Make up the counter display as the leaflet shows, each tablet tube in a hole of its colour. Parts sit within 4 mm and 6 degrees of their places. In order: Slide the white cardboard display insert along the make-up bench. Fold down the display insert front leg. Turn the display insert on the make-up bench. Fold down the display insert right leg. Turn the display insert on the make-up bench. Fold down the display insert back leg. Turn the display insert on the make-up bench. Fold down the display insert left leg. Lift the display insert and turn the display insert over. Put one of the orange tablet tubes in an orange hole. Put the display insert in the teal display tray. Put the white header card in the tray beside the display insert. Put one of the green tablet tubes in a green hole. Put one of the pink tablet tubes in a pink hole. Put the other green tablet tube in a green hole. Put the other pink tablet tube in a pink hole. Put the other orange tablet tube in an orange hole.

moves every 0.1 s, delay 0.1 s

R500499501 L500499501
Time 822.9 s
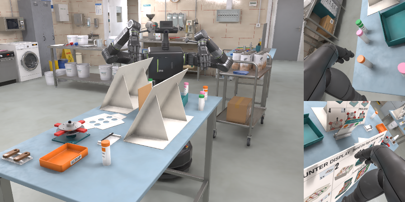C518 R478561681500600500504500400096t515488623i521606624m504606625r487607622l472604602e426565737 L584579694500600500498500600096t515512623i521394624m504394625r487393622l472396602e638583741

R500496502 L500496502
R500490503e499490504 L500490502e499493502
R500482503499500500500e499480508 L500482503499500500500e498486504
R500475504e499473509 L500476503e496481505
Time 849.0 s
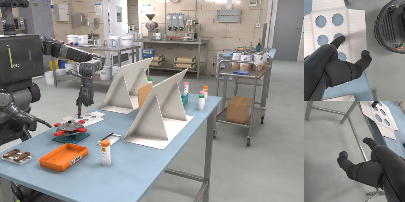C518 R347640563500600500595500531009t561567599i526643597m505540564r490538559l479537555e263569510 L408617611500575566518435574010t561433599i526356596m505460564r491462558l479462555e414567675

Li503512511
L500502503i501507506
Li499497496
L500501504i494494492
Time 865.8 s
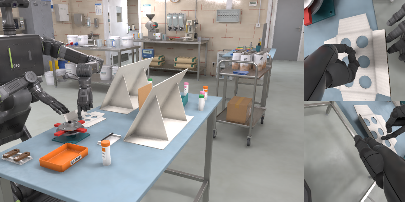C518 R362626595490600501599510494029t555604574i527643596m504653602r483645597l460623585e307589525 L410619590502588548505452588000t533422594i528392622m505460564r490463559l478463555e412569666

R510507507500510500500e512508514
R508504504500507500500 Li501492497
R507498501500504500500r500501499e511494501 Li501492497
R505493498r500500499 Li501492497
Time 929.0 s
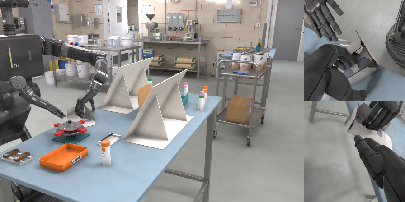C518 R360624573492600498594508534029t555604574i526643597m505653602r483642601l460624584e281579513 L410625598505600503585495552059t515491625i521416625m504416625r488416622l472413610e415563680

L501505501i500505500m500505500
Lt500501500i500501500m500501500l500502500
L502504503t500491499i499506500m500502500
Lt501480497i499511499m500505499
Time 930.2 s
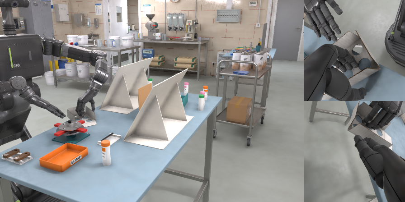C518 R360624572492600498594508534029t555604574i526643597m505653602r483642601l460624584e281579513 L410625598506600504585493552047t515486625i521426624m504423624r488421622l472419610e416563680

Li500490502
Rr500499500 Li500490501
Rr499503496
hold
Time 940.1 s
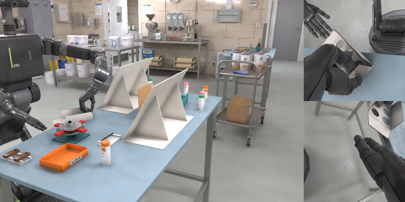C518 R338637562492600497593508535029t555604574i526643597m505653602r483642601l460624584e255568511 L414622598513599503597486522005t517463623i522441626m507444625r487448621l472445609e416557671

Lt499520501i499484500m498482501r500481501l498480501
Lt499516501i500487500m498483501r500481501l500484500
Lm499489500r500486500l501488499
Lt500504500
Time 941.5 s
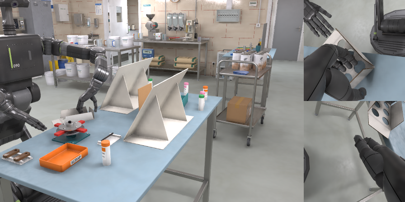C518 R338637562492600497593508535029t555604574i526643597m505653602r483642601l460624584e255568511 L413622597513599504596486526052t515487624i521420626m505419625r487420622l473418609e416556672

L496498497500489500500
L496498498499489500500
L497499500499490500500
L498499502500490500500
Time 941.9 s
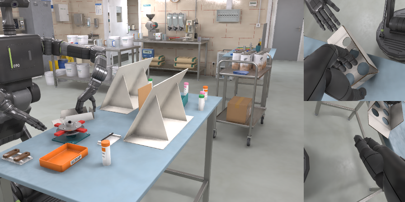C518 R338637562492600497593508535029t555604574i526643597m505653602r483642601l460624584e255568511 L412622596513599506591486540052t515487624i521420626m505419625r487420622l473418609e417556673

L499501502500493500500
L499503501
L499502501500499500500
L499500501
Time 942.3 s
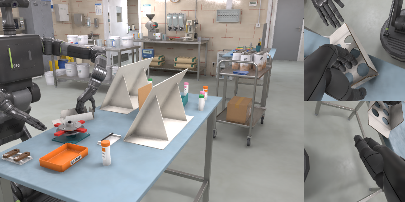C518 R338637562492600497593508535029t555604574i526643597m505653602r483642601l460624584e255568511 L412623596512599507587486547052t515487624i521420626m505419625r487420622l473418609e417556676

hold
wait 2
R505501502499499500500r500499500 L500500500
R510503504499498500500r499503496
R516504507 L500501499
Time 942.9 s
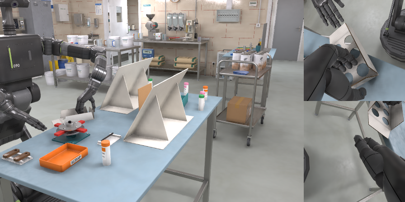C518 R338637562492600497593509535029t555604574i526643597m505653602r483641602l460624584e256569511 L412623596512599507587486547052t515487624i521420626m505419625r487420622l473418609e417556676

R520502510500498500500 L500500498
R518501511500499500500
R513500509r500503496 L500500499
R506499506
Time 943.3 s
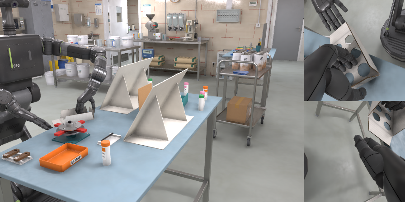C518 R345638565492600496592509538029t555604574i526643597m505653602r482642601l460624584e263575512 L412623595512599507587486547052t515487624i521420626m505419625r487420622l473418609e417557675

L499499501
hold
hold
R500499501
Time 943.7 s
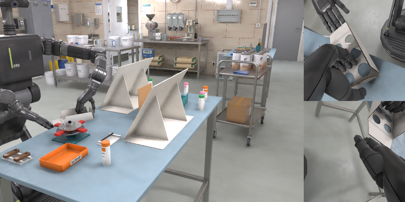C518 R347638566492600496592509537029t555604574i526643597m505653602r483642601l460624584e265576513 L411623595512599507587486547052t515487624i521420626m505419625r487420622l473418609e417557675

L500502501
L500506501
L500508501
L500509501
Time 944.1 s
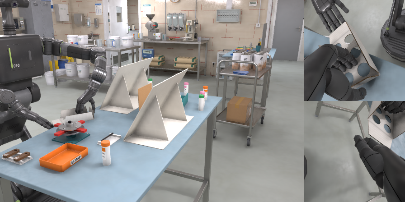C518 R347638567492600496592509537029t555604574i526643597m505653602r483642601l460624584e265577513 L411624595512599507587486547052t515487624i522420625m505419625r487420622l473418609e417557675

Li499499500
L501507502i499498500m499500500
L502506502
Li499496501
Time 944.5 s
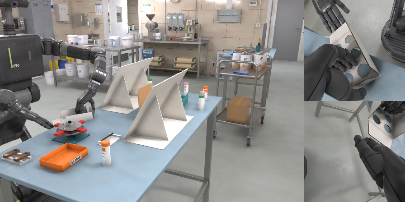C518 R347638567492600496592509537029t555604574i526643597m505653602r483642601l460624584e265577513 L411624595511599506587487547051t515487624i521422625m504420625r487420622l473418609e416558674

Lm500499501
Li499496501
Li499495501m500499501
L501507502
hold
Li499494501
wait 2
R502498500 L501507501i499493500
R504495500
R505490500501500500500
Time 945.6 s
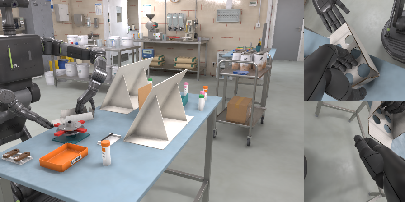C518 R347638567492600496592509537029t555604574i526643597m505653602r483642601l460624584e265577513 L411624595511599506587488547051t515487624i521422626m504420626r487420622l473418609e416558675

R504487501 L501506501i499492500
R504485501
R505485502m499501499 Li499492500
R506486504 Li499492500
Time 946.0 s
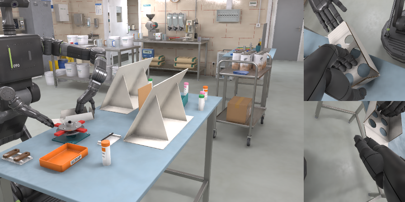C518 R349634567492600497592509537029t555604574i526643597m505652603r483642601l460624584e267575512 L411624595511599506587487547052t515487624i521421625m504420625r487420622l473418609e416558674

R507487505m499502498
R508487505m500502497
R508487505
R508485504m500502497
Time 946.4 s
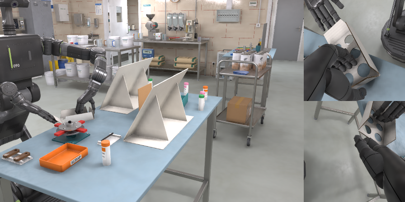C518 R351629568492600497592509537029t555604574i526643597m504653603r483642601l460624584e270575511 L411624595511599506587487547052t515487624i521420625m504419625r487420622l473418609e416558674

R508485504m500502498 Li500492500
R510488505500500500500 Li500492501
R512492507m501503497 L501506501501500499500
R513497508m501502497
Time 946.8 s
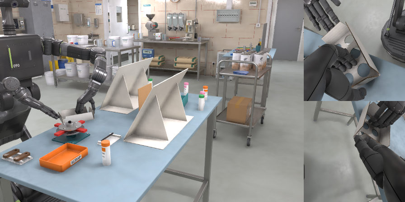C518 R354624570492600497592509537029t555604574i526643597m504653603r483642601l460624584e275576511 L411624595511599506587487547052t515487624i521420625m504419625r487420622l473418609e416558674

R513500508m501503496
R512504507 Li500493500
R511507506m501501498
R509509505
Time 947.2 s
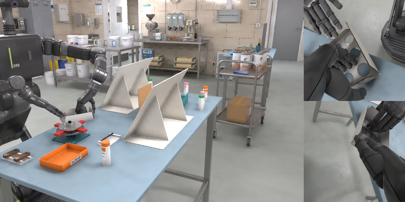C518 R359623573492600497592509537030t555604574i526643597m504655600r483642601l460624584e281578512 L412624595511599506587488547053t515487624i521419626m504419626r487420622l473418609e416558674

R507510504
R504509503 Lm500501500
R503508502
R502506501
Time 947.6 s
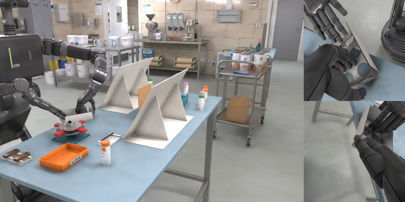C518 R362627574492600497592509537030t555604574i526643597m505655599r483642601l460624584e284581514 L412624595511599506587488547053t515487624i521419625m504419626r487420622l473418609e416558674

R501504501m500499501
R501503501
hold
Rm500498502 Li500493500m500501499
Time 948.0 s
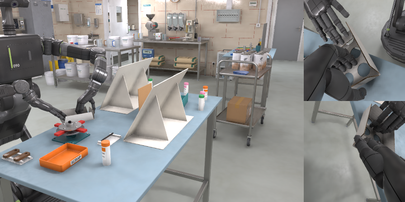C518 R363629575493600497593508537030t555604574i526643597m505655599r483642601l460624584e284582515 L411624595511599506587487547052t515487624i521420625m504419625r487420622l473418609e416558674

R500502500m500498503
hold
Rm500498504 Lm500499500
Lm500499501
R500500500m500497504r500499500
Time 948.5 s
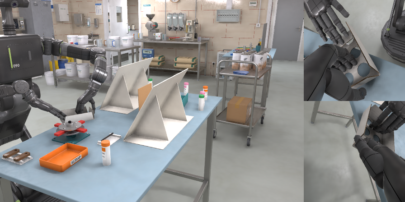C518 R363629575494600498593507537030t555604574i526643597m505655600r483642601l460624584e283582515 L412624595511599506587487547052t515487624i521419625m504420625r487420622l473418609e416558674

R499498500m499496505r500503496
R498494499 Li500494501
R496491498
R494489496
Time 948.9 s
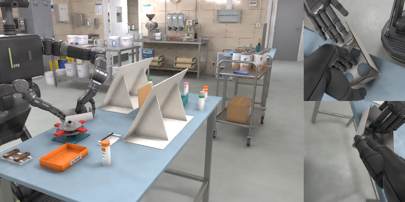C518 R362627575493600497592508537029t555604574i526643597m504653603r483642602l460624584e283582514 L412624595511599506587488547052t515487624i521419625m504419625r487420622l473418609e416558674

R492489495m500497503
R490490494
R488493493m501499501
R487496493m501502497
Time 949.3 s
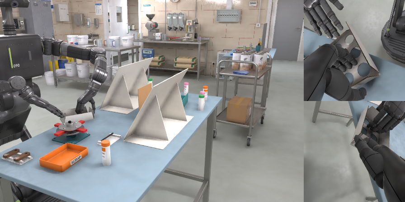C518 R359623572492600497592508537027t555604574i526643597m504650606r483642601l460624584e281579512 L412624595511599506587488547052t515487624i521419626m504419625r487420622l473418609e416558674

R487499493m501503496
R486501493
R484501491m500502498
R486501492
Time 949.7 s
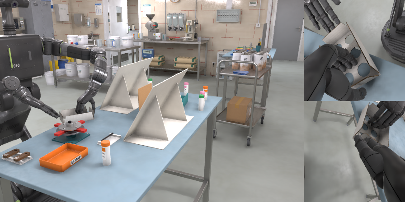C518 R353623570492600497592509537029t555604574i526643597m505653602r483642601l460624584e274575511 L412624595511599506587488547052t515487624i521419626m504419625r487420622l473418609e416558674

hold
R498500499
Li499494500
hold
hold
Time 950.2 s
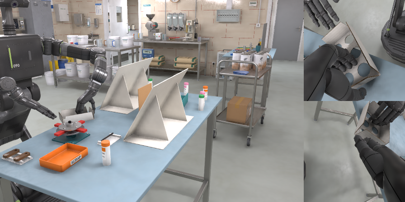C518 R350623568492600497592509537029t555604574i526643597m505653602r483642601l460624584e269573510 L412624595511599506587488547052t515487624i521420625m504419625r487420622l473418609e416558674

hold
hold
R501500499r500499500
Rr499503496
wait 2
Rt503498501i500499501r500504495l500501499
Rt519481512i499491510m500494506r500495504l500499501
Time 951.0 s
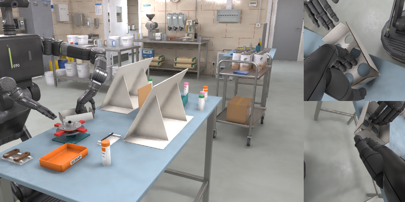C518 R350623567492600497592509537029t555604574i526643597m505653602r482642602l460624584e269573510 L411624595511599506587488547052t515487624i521420625m504420625r487420622l473418609e416558674

Rt522452530i499481518m501481515r502453519l502478517
Rt501424545i498472522m501465521r506410500l511437517 Li500495500
Rt457409540i498473517m502463517r507408462l518419487
Rt441427523i498480511m501474509r505445445l515439462
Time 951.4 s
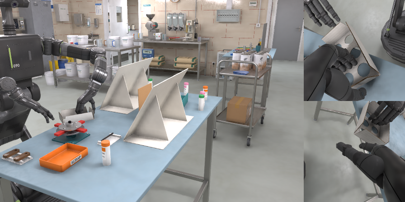C518 R350623567492600497592509537052t577563601i525626613m505635616r485595622l463601601e269573510 L411624595511599506587488547052t515487624i521420625m504420625r487420622l473418609e416558674

Rt457456506m501485503r502485461l511474462 L500506502
Rt481479497i500496502l505498481
Rt491492498m500497500l502500493
R501497501500501500500t493506500i500490502m500494500r500500499l501501496 L500500502
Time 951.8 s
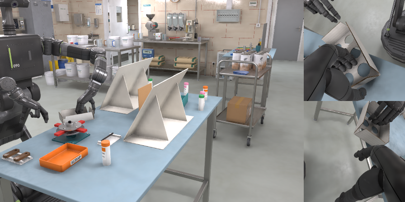C518 R350623567492600497592509537096t522491624i523607624m507607625r490540567l478539563e269573510 L411624595511599506587488547052t515487624i521420625m504420625r487420622l473418609e416558674

R502493502500503500500t495511501i500488501m500489500 L500490502
R504488504500506499500t498513501i500488501m500488500l500500499 L499474501
R506482505500508499500t500512500i500490500m500488500 L499455500i500502500
R506479506500510498500t500511500i500489500m500488500 L499451503501497502500i500504500e503476505
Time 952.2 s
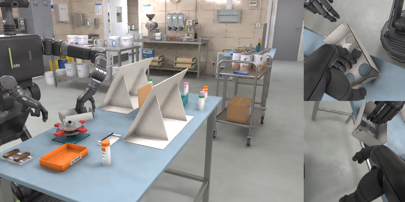C518 R351621568492600497594508533082t515499625i523594626m507597625r490540566l479539560e270573510 L412620595512599507587486547055t515487624i521415625m504419625r487420622l473418609e417556675

R507479507500510498500t500511500i500489500m500488500 L500456508503491506500i500504500
R508483507500510499500t500513500i500490500m500488500 L499464515505486510500i500503500
R508487508500510499500t500511500i500489500m500488500 L498470521506485512500
R508491508500510499500t500509500i500488500m500488500 L498475525505485512500
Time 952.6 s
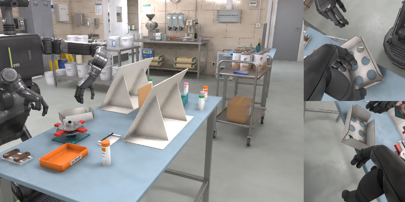C518 R354614570494600499598506520054t515513625i524582626m506583625r490540566l479539560e276574511 L411603598504599511583490555053t515487624i521419625m504419625r487420622l473418609e418548679

R508494508500511499500t500499500i500499500m500499500 L499479526505485511500
R508496508500511499500t501511498i500494499m500494498r500500499l500500499 L499484525504485512500e498495527
R508497508499510500500t500501500i500497500m500497500r500501500l500499500 L500488521502485513500
R509497507499510500500t500504500m500495500r500501500 L501492518500485513500
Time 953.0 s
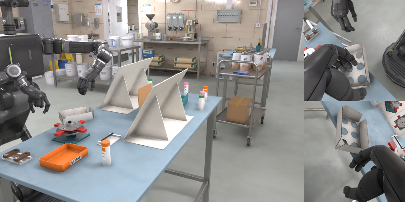C518 R358611573495600500600505505040t515520624i524574626m506574625r490540566l479539559e283578513 L410594607485597517570499571052t515487624i521420625m504419625r487420622l473418609e418546689

R510498507499510499500t500508498i500495499m500496499r500500499l501500500 L501495517499486514500
R509498507500510499500t502524493i499488497m499489496r500500497l501501498 L501495517498486514500
R509498508500510500500t500502500i500498500m500498500r500499500l500501500e523513511 L500495517498486514500
R509497508499510500500t499492502i500504501m500503502r500500501l500500501 L500496516497486513500
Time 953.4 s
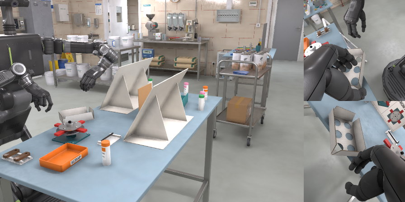C518 R362610575496600500600504491019t516532622i523565624m506567624r490540565l479539559e291582516 L411592614464593511554511584052t515487624i521420625m504419625r487420622l473418609e416548700

R509497508499511499500 L500496516497486513500
R509497507500511499500 L501496516497486514500
R509497508500510500500e524498508 L501496516498486514500
R509497508499510500500e526491505 L500497515498486514500
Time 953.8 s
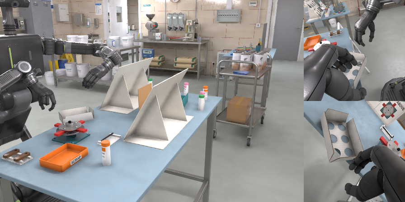C518 R367610578496600500597504477029t515525624i523569625m506569625r490540566l479539560e300586521 L411590620446584498533523592052t515487624i521420625m504419625r487420622l473418609e412552711

R509498507499510499500e527488504 L500498515498486513500
R509499507500510499500e525489505 L501498515497486513500
R510498507500510500500e526489506 L500498515497486514500
R510497508500510500500e527488508 L500497514497486514500
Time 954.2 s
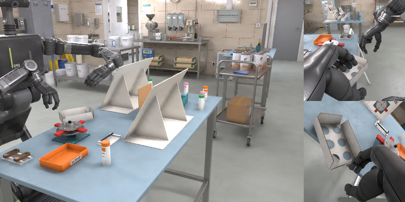C518 R371609581497600500593503463030t515524624i523569625m506569625r490540566l479539560e311582522 L411589626433573484510530595052t515487624i521420625m504419625r487420622l473418609e407553721

R510498508500511499500e526487509 L500498513498486513500
R510498508500511499500e525487509 L501498513498486513500
R511498508500510499500e524486510 L500499513497485514500e482504521
R510498508499510500500e523486511 L499500512497486514500e481509520
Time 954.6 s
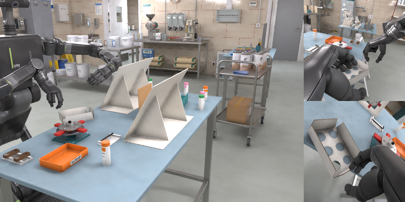C518 R375609584497600501587502450030t515524624i523569625m506569625r490540566l479539560e321577525 L412588631426558468485532593052t515487624i521420625m504419625r487420622l473418609e401554730

R510498508500509500500e521487511 L499499511498487512500e481512518
R509499507500509500500e520488511 L500499509498488511500e481514516
R509500507500509499500e519488511 L500500508498488511500
R509498507499509499500e518487511 L500499508498489512500
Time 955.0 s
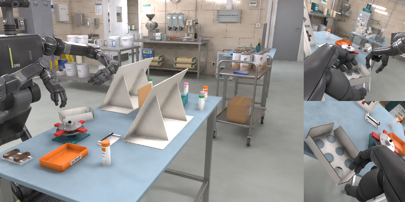C518 R380608587497600501579502439030t515524624i523569625m506569625r490540566l479539560e329572530 L412588636424544452462531587052t515487624i521420625m504419625r487420622l473418609e393558738

R509498507500509500500e518487512 L500499508498488512500
R510499508500509500500e518487513 L499500508497487512500
R510499508500509499500e518486514 L499501508497487512500
R511498509500509499500e518485516 L500500508497487513500
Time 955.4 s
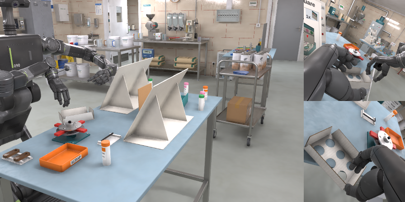C518 R384608590498600500571502429030t515524624i523569625m506569625r490540566l479539560e337567534 L412587638427530438444526578052t515487624i521420625m504419625r487420622l473418609e384564744

R512499509500510499500e518485517 L501500507498486514500
R513499509500510500500e518484519 L501500506498486514500
R513499510500510500500e518484520 L500500505497486514500
R513499510500510499500e517484520 L500500504497486513500e471518507
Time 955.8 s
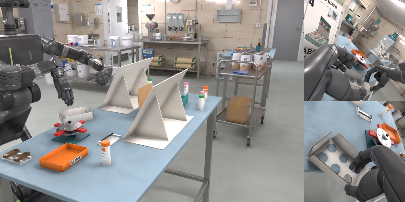C518 R389608594499600500561501420030t515524624i523569625m506569625r490540566l479539560e344561540 L413587641437515424426516565052t515487624i521420625m504419625r487420622l473418609e374569748

R511500509500510499500e514486519 L500500503498487512500
R509499506500508500500 L501500502498490509500e480511503
R505499503500505500500e507493511 L500500501499494506500
R502499501 L500500500499497503500
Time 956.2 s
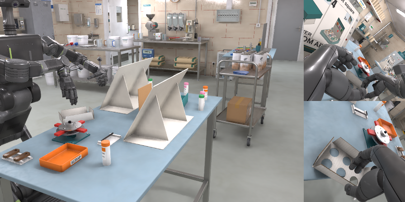C518 R394608597500600500550500413030t515524624i523569625m506569625r490540566l479539560e349556547 L414587643449503414414505551052t515487624i521420625m504419625r487420622l473418609e364575751

hold
hold
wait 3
R499500498 L499499497
hold
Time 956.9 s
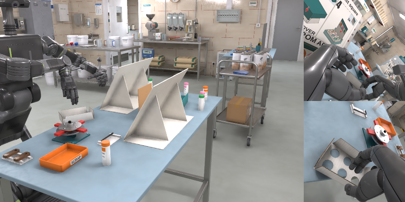C518 R395608598500600500548500412030t515524624i523569625m506569625r490540566l479539560e350555548 L414587643452500412412503548052t515487624i521420625m504419625r487420622l473418609e363576751

hold
R499499499
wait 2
R499503499t500505500i500495500m500495500
R499509499e501497502
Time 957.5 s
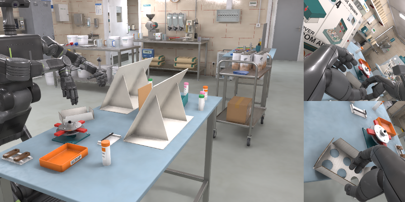C518 R394608597500600500548500412030t515524624i523569625m506569625r490540566l479539560e350555548 L414587642452500412413503548052t515487624i521420625m504419625r487420622l473418609e363576751

R499515499t500505500i500495500m500494500e502493503
R499518499t500502500i500499500m500499500e503492504
R499521499t501508498i500496499m500496498r500500499l500500499
R499521499t500501500i500498500m500499500r499500500l500500499
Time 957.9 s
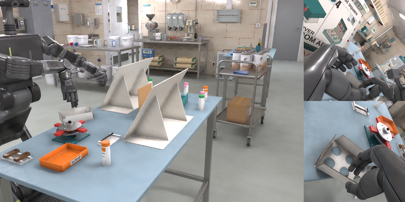C518 R394613597500600500548500412020t515529624i523564625m506564626r490540566l479539560e350553549 L414587642452501412413503548052t515487624i521420625m504419625r487420622l473418609e363576750

R499517499t501505499i500497499m500497499
R499513499t501511497i499494498m500494498r500500498l500500498
R500507499t500501500i500499500m500499500r500500501l500500501
Rt500505499i500497500m500498500r500500499l501500499
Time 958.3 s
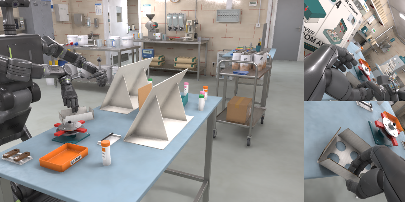C518 R394621597500600500548500412010t516535623i523560624m506560624r490540565l478539559e350556549 L414587642452501412413503548052t515487624i521420625m504419625r487420622l473418609e363576751

Rt499492503i501504502m500504502r500500502l501500501
Rt499494502r500500501
Rl500500501
Rt500505500i500495500m500495500
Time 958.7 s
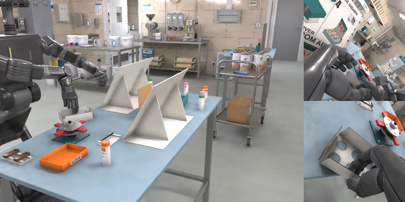C518 R394622597500600500548500412013t515533624i524561625m506561625r490540566l479539559e350556550 L414587642452501412413503548052t515487624i521420625m504419625r487420622l473418609e363576751

Rm500495500
Ri500493500m500495500
Rt500505500i500494500m500495500
Rt500504500i500494500m500495500
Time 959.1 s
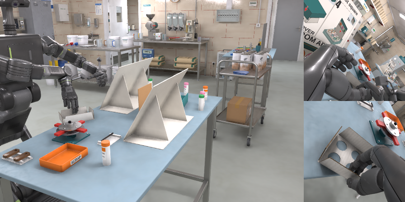C518 R394622597500600500548500412004t515538624i524557626m506557625r490540566l479539560e350556550 L414587642452501412413503548052t515487624i521420625m504419625r487420622l473418609e363576751

Rt500504500m500495500
Rt501508497i499495498m500497498r500500499
Rt503525488i496487494m499490493r500500497l500500498
Rt506539477i494481490m498483489l501500497
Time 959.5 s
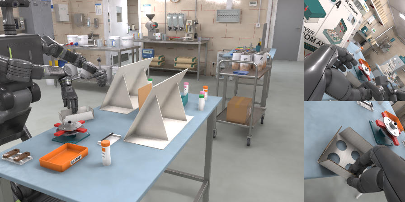C518 R394621597500600500548500412000t515539625i524553626m506553626r490540566l479539560e350556549 L414587642452501412413503548052t515487624i521420625m504419625r487420622l473418609e363576751

Rt507541473i494478488m498481487r500500497
Rt507540474m498480488r500500497l501501497
Rr500500497
Rt507539475r500500497l500500498
